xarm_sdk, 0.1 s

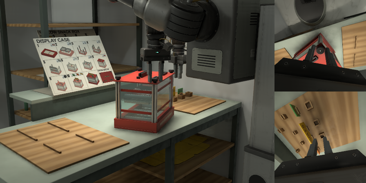R 642 -318 147, 0 0 -100, -100 0 0, 20. L 342 122 226, 0 0 -100, 36 93 0, 34. Base. Camera -587 957 454, 76 -61 -22, -63 -78 0
right.set_servo_cartesian([642.4, -317.8, 146.8, 180.0, 0.0, -90.1])
right.set_gripper_position(156)
left.set_servo_cartesian([341.9, 121.9, 225.7, 179.9, -0.1, 158.6])
left.set_gripper_position(259)
base.move(0.0, 0.0, 0.0)

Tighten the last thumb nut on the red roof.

right.set_servo_cartesian([642.5, -317.7, 146.7, 180.0, 0.0, -90.1])
left.set_servo_cartesian([342.1, 121.9, 229.5, 179.9, -0.1, 162.1])
